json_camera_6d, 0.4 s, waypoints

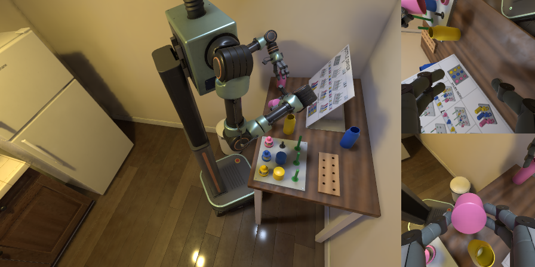R 397 -154 1021, -10 -1 100, 79 -61 7, 43, tips 0 -30 145, 12 30 147, -12 30 146. L 482 -336 1160, 36 92 13, -2 -14 99, 71, tips 0 45 145, 12 -44 146, -12 -44 147. Base. Camera 994, -23 -60 -77
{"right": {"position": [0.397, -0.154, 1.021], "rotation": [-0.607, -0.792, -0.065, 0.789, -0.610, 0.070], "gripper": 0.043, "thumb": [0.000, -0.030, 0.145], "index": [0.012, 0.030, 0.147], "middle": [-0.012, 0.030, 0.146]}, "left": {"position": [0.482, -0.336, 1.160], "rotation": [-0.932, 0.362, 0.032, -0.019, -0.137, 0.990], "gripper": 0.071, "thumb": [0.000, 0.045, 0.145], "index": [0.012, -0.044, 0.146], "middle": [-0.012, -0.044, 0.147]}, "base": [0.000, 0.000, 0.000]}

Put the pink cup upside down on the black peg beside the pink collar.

{"right": {"position": [0.412, -0.067, 0.998], "rotation": [-0.641, -0.685, 0.347, 0.761, -0.626, 0.170], "gripper": 0.029, "thumb": [0.000, -0.017, 0.142], "index": [0.012, 0.019, 0.145], "middle": [-0.012, 0.020, 0.145]}, "left": {"position": [0.509, -0.389, 1.207], "rotation": [-0.931, 0.365, 0.001, -0.194, -0.498, 0.845], "gripper": 0.072, "thumb": [0.000, 0.046, 0.145], "index": [0.012, -0.045, 0.146], "middle": [-0.012, -0.045, 0.147]}, "base": [0.000, 0.000, 0.000]}
